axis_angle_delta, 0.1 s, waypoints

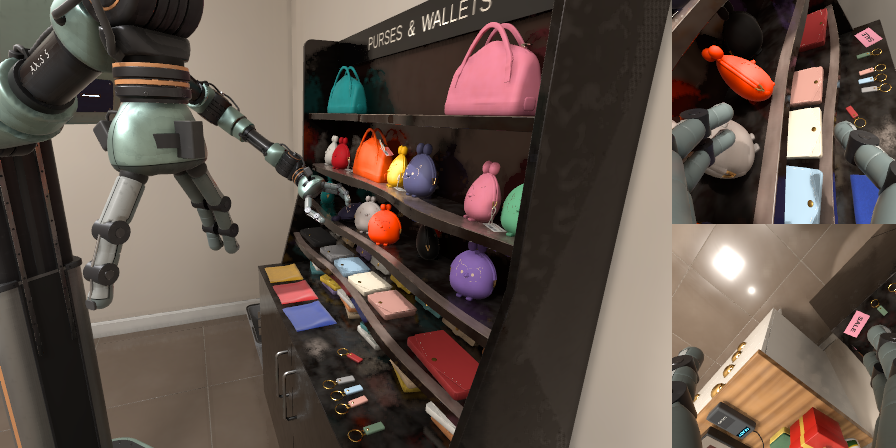R 656 -236 490, 0 0 -100, 0 100 0, 126, tips 0 -75 146, 12 74 147, -12 74 147. L 487 511 356, 83 -30 -48, -53 -68 -50, 80, tips 0 49 145, 12 -48 147, -12 -48 147. Camera 945 -489 630, -40 88 -28, 91 42 1

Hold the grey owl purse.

right position: 0.0 0.0 0.1; rotation: 0.59 -0.81 -0.01 0.1
left position: -0.2 1.4 -0.8; rotation: -0.48 0.42 0.77 7.6; gripper: 7.8; thumb: 0.0 -0.1 0.1; index: 0.0 0.3 0.0; middle: 0.0 0.3 0.0
